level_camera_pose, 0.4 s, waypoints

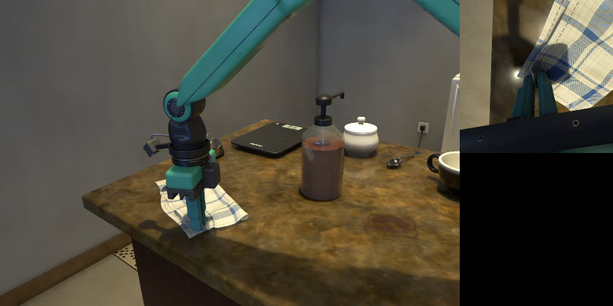R -82 366 590, 0 100 0, 30 0 95, 7. Camera 1386, -2 37 93, 100 7 0
R480591397500600500530500595007

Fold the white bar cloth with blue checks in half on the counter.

R478592393500600500532500595043
